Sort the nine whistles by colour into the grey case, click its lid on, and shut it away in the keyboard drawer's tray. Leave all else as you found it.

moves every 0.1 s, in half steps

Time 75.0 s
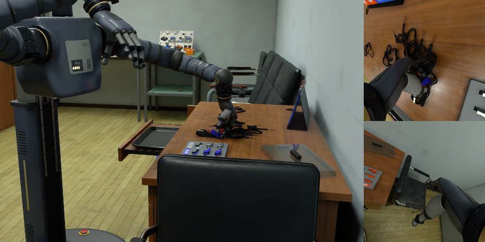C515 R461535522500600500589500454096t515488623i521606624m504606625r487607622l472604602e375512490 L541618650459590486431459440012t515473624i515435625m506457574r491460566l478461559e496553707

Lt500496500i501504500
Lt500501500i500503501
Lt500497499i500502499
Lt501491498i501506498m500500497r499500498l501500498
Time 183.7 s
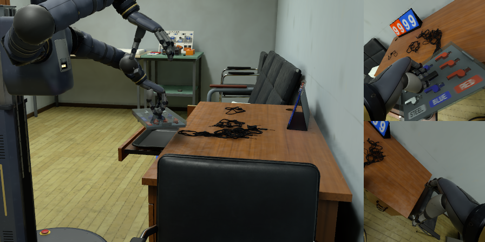C515 R477536566500600500600500495096t515488623i521606624m504606625r487607622l472604602e411511501 L475601668505600495404503474010t516464624i523439626m504439625r488440621l473443609e434559743

hold
hold
hold
hold
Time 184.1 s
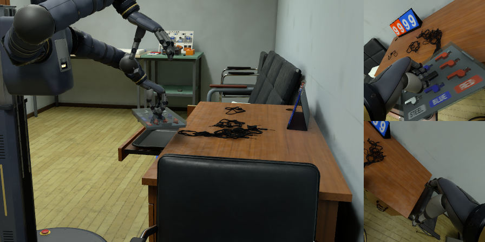C515 R476535566500600500600500495096t515488623i521606624m504606625r487607622l472604602e411511501 L475600668505600495404503474010t516464624i523439626m504439625r488440621l473443609e434559743

hold
hold
L506496520500504500500t502467484r500503499
L512496542500510500500
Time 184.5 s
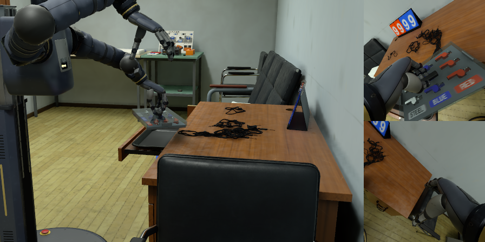C515 R477536566500600500600500495096t515488623i521606624m504606625r487607622l472604602e411511501 L476601669505600495403503475010t516464624i523439626m504439625r488440621l473443609e433558745

L522496569500516500500
L531496587500522500500
L533494602501524497500
L532494607501526497500
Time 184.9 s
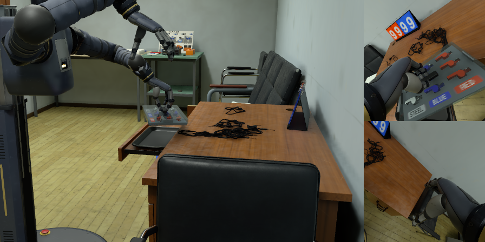C515 R477535566500600500600500495096t515488623i521606624m504606625r487607622l472604602e411511501 L482601687504600495401503489010t516464624i523439626m504439625r487440621l473443609e418548758

L530494608500526500500
L532494607500526500500
L532494607499526498500
L532498603501524497500
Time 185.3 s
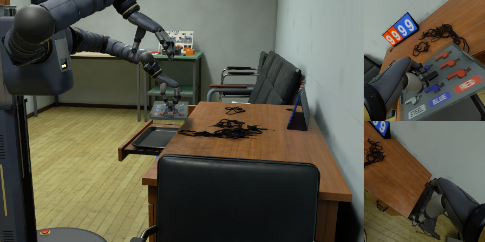C515 R477535566500600500600500495096t515488623i521606624m504606625r487607622l472604602e411511501 L489601710503600494400503509010t516464624i523439626m504439625r487440621l473443609e402538766

L530508592501522497500
L526520576499518498500
L521526556499514498500
L513524536501510497500
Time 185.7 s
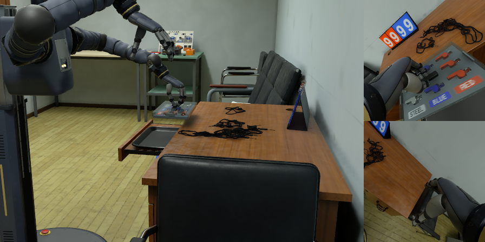C515 R477535566500600500600500495096t515488623i521606624m504606625r487607622l472604602e411511501 L495605726503600493403504522010t516464624i523439626m504439625r487440621l473443609e399536767

L505512516
hold
L499494498
hold
